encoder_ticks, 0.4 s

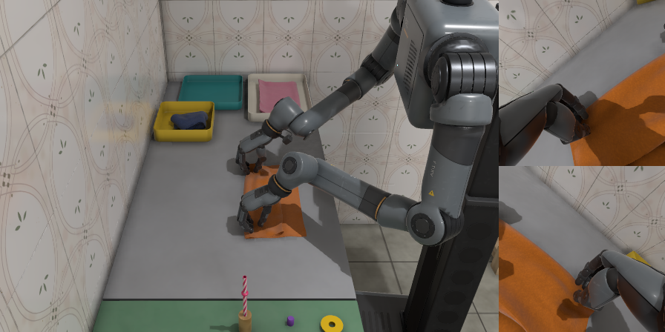R joints 7 36 -48 101 0 -53 53, 502 -142 839, 0 0 -100, 99 13 0, 9, tips 17 34 123, 25 60 125, 6 60 125, -14 60 121. L joints -2 20 -44 101 -19 -64 61, 467 101 837, 0 0 -100, -99 -13 0, 9, tips 16 -34 124, 25 -59 125, 6 -60 125, -14 -60 121. Torso joints 793. Base. Camera 380 1099 1734, 8 -81 -58, -99 -10 0
2128,2459,1503,3202,2048,1442,2651,9,17,34,123,25,60,125,6,60,125,-14,60,121,2022,2270,1547,3193,1831,1318,2736,9,16,-34,124,25,-59,125,6,-60,125,-14,-60,121,793,0,0,2048

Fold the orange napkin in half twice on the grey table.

2120,2456,1502,3195,2032,1455,2657,10,17,34,124,25,60,124,6,60,125,-13,60,121,2018,2272,1545,3187,1819,1332,2746,9,16,-35,123,25,-62,125,6,-60,124,-14,-60,121,793,0,0,2048
